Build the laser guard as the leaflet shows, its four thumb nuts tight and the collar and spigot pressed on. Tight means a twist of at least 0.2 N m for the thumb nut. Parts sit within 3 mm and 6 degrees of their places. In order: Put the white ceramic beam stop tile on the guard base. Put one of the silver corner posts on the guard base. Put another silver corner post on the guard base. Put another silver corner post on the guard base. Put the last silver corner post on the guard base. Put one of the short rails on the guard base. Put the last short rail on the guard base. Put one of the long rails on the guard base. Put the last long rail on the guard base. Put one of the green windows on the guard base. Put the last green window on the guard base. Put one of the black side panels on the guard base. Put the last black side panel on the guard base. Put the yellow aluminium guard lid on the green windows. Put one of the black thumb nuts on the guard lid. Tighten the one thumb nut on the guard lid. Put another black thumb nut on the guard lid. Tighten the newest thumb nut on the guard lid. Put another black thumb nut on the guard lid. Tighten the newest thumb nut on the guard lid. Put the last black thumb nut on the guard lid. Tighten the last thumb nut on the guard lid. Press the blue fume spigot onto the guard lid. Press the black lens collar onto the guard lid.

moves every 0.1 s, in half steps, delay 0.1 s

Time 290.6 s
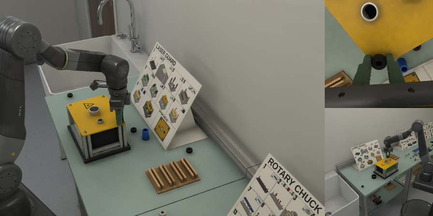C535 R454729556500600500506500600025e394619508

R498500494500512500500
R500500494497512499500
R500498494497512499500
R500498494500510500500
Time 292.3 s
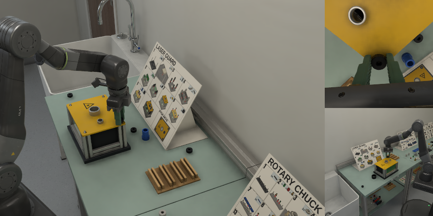C535 R454729556500600500528500596025e394619508

hold
hold
R498498494500506500500
R498498494498512501500
R498498494498510501500
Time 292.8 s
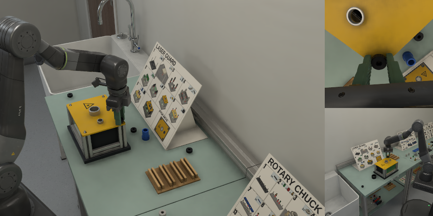C535 R454729556501600500532500595025e393619508

hold
hold
R500498494500506500500
R500498494500512500500
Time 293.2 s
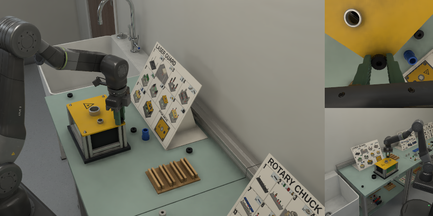C535 R454729556500600500536500593025e393619508

R500498494500510500500
hold
R498498494
hold
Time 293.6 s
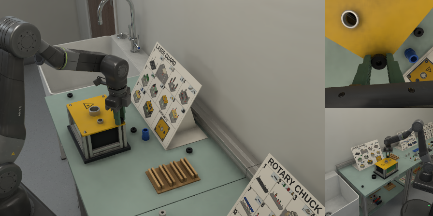C535 R455729556500600500542500591025e393619508

R498498494498502501500
R498498494498508501500
R500496494498512501500
R500496494500510500500
hold
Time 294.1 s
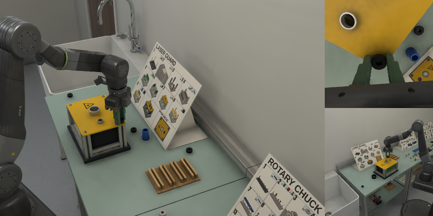C535 R455729556500600500546500589025e393619508

hold
R498498492498508501500
R498498492498512501500
R498498492498510501500
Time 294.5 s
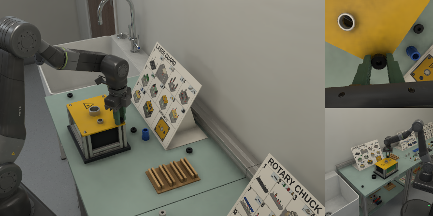C535 R455729556500600500550500587025e393619508

hold
hold
R499498492500508500500
R499498492498512501500
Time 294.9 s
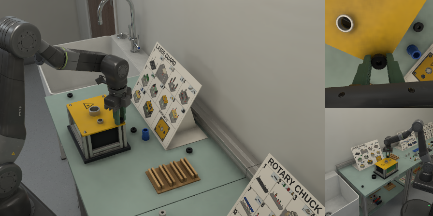C535 R455729556500600500553500585025e393619508

R498498492498510501500
hold
hold
R498498492498506501500
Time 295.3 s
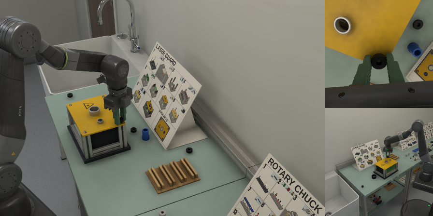C535 R455729556500600500558500582025e393619508

R498498492498512501500
R498498492498510501500
hold
hold
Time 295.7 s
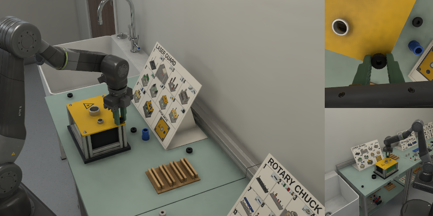C535 R455729556500600500562500578025e393619508

R498498494
R498498494498502501500
hold
R498498494500502500500
hold
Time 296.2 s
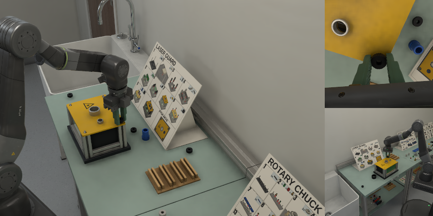C535 R455729556500600500563500578025e393619508

hold
R498498494498502501500
hold
hold
